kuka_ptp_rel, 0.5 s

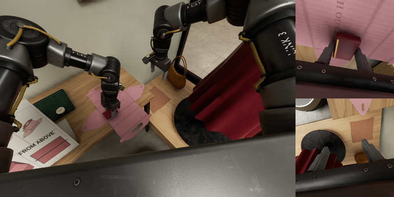R joints 110 9 -128 86 -57 22 40, 580 -132 133, 0 0 -100, 81 59 0, 80. L joints 96 8 -125 103 -70 11 128, 426 170 25, -19 27 -94, -81 -59 0, 51. Torso joints 722. Base. Camera 120 -8 604, 53 -7 -84, -13 -99 0

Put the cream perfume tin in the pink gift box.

R: PTP_REL {A1 -0.03, A2 -0.10, A3 -0.02, A4 -0.17, A5 -0.02, A6 0.08, A7 -0.05}
L: PTP_REL {A1 -0.28, A2 -0.05, A3 -0.06, A4 -0.16, A5 0.06, A6 -0.19, A7 -0.05}
L: GRIP(64.7)
